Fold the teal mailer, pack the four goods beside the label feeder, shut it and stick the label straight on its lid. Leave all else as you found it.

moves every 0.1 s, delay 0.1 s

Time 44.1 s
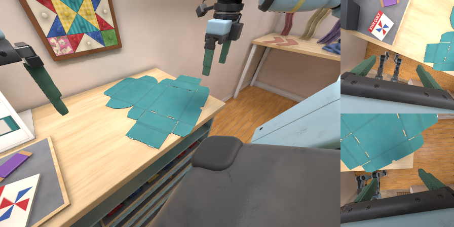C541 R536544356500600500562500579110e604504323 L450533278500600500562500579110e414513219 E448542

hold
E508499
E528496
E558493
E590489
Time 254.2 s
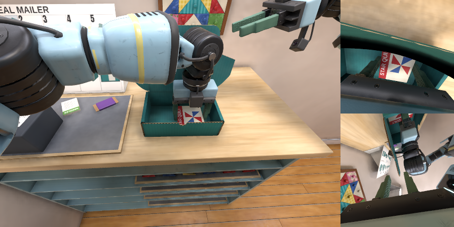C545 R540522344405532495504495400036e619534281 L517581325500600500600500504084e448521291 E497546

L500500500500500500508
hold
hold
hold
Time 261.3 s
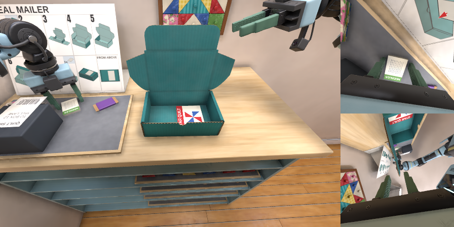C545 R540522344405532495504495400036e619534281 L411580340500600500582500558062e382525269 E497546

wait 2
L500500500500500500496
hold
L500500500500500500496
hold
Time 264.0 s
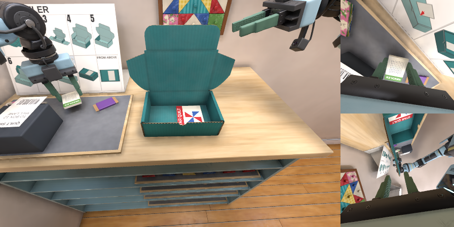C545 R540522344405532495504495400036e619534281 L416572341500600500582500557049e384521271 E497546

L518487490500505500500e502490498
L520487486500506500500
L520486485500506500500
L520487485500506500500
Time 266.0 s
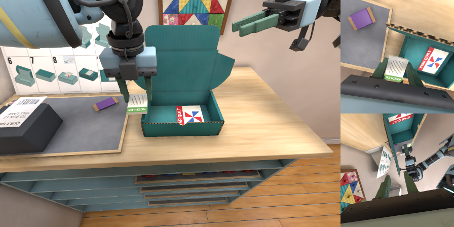C545 R540522344405532495504495400036e619534281 L480560323499600499600501509049e414510284 E497546

L524505502500502499500
L524505501501502500500
L523505501501502500500
L516508501
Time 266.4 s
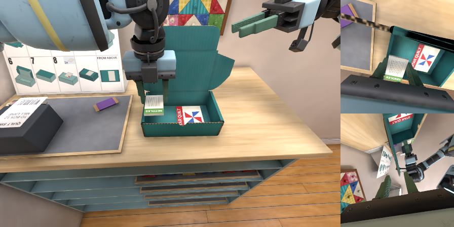C545 R540523344405532495504495400036e619534281 L491562324500600500600500506049e423511287 E497546

L508511501500501500500
L504513501
L503512502
L502508501
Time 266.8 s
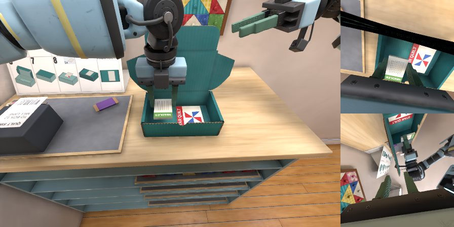C545 R540523344405532495504495400036e619534281 L496566324500600500600500504049e427513289 E497546

hold
hold
hold
L500507501
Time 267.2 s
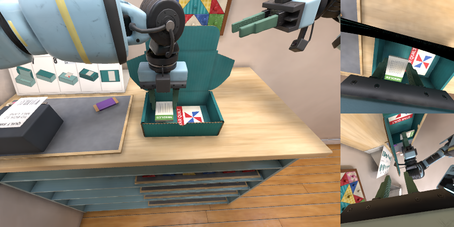C545 R540523344405532495504495400036e619534281 L496569324500600500600500504049e428514289 E497546

L499513502
L499516502
L499515502
L499512501e500503501
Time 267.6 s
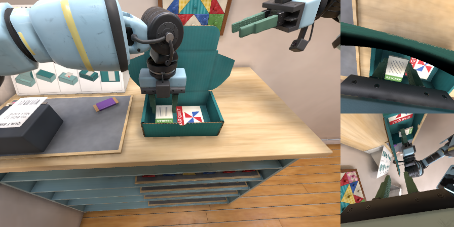C545 R540523344405532495504495400036e619534281 L496574325500600500600500504049e427516290 E497546

L499509500
L500507500
L500507500
L500508501
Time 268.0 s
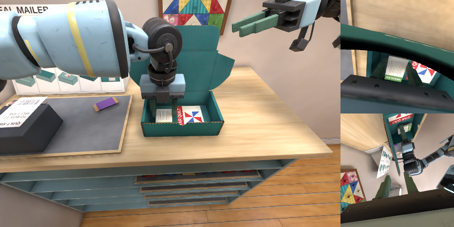C545 R540522344405532495504495400036e619534281 L496578325500600500600500504049e427518290 E497546

L500507501
L500504500
hold
L500500500
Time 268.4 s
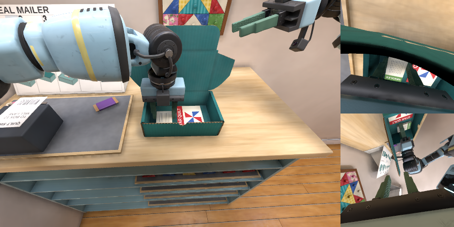C545 R540522344405532495504495400036e619534281 L496580325500600500600500504049e427519290 E497546

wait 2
L500501500
L500502499
L500502499
L500502500
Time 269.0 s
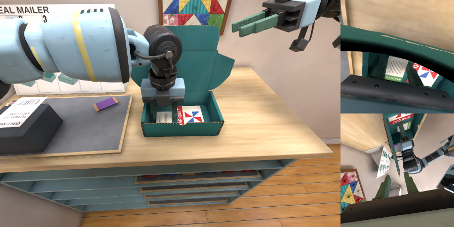C545 R540522344405532495504495400036e619534281 L496580325500600500600500504049e427519291 E497546

L500502500
L500502500
L500502500
hold
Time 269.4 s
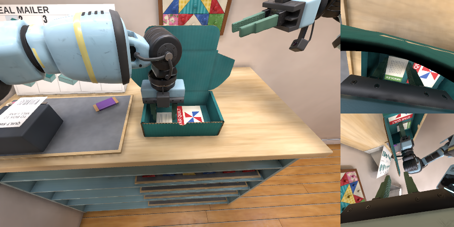C545 R540522344405532495504495400036e619534281 L496581325500600500600500504049e427520291 E497546

L500501500
L500502500
hold
L500500500
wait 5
L500500500500500500514
L500500500500500500506
